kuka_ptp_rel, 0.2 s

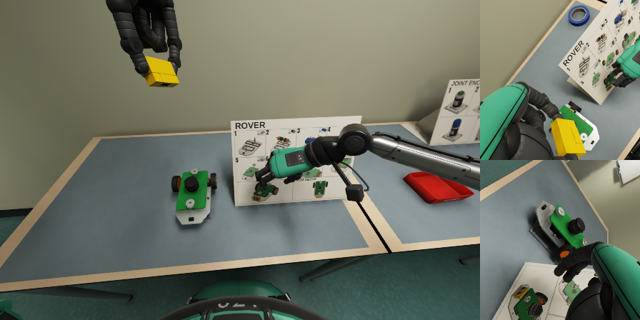R joints 63 70 -69 127 95 -49 -50, 387 -114 957, 27 8 -96, -6 100 7, 58, tips 15 10 125, 23 84 125, 6 84 126, -10 40 66, -21 39 59. L joints 117 44 -69 102 111 -105 50, 372 105 1269, -43 -2 -90, -86 33 39, 25, tips 14 -20 124, 16 -74 125, 7 -45 63, -10 -43 56, -22 -42 51. Torso joints 288. Base. Head -2 42. Camera 118 -3 1343, 68 -2 -73, -3 -100 0

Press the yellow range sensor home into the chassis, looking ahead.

R: PTP_REL {A1 -0.19, A2 -0.17, A3 -0.16, A4 -0.30, A5 -0.07, A6 0.12, A7 -0.21}
R: GRIP(58.6)
L: PTP_REL {A1 0.91, A2 -1.26, A3 -4.90, A4 2.05, A5 0.65, A6 -0.53, A7 14.21}
L: GRIP(9.4)
SET_torso({t1 1.5})
